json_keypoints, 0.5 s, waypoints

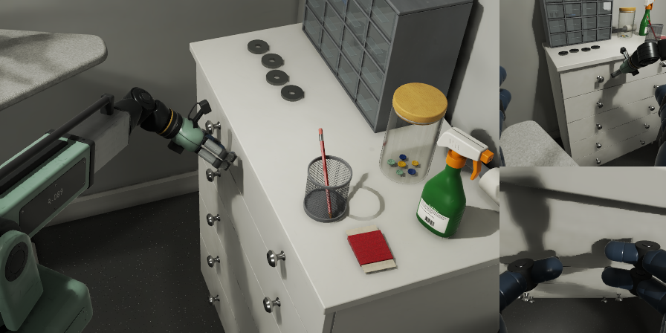R 680 -272 863, 42 -64 -64, -67 -70 26, 32, tips 0 -25 130, 12 25 133, -12 23 131. L 632 288 1109, 40 -91 -7, -92 -39 -9, 126, tips 0 75 145, 12 -74 147, -12 -74 147. Camera -382 -783 2002, 65 28 -70, 42 -90 3
{"right": {"points": [629.0, -194.8, 940.1, 696.9, -253.9, 856.6, 662.2, -290.1, 870.2], "thumb": [0.0, -24.9, 130.1], "index": [11.5, 25.2, 132.8], "middle": [-11.5, 23.0, 130.9]}, "left": {"points": [584.1, 397.9, 1117.9, 564.9, 259.6, 1102.5, 698.7, 316.7, 1116.4], "thumb": [0.0, 75.2, 145.4], "index": [11.5, -74.1, 146.5], "middle": [-11.5, -74.1, 146.5]}}

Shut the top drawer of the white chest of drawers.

{"right": {"points": [573.7, -139.3, 968.4, 651.0, -188.1, 880.7, 597.2, -244.6, 902.0], "thumb": [0.0, -42.1, 139.6], "index": [11.5, 43.0, 142.4], "middle": [-11.5, 43.3, 142.3]}, "left": {"points": [583.2, 398.4, 1118.0, 564.0, 260.1, 1102.7, 697.8, 317.2, 1116.6]}}
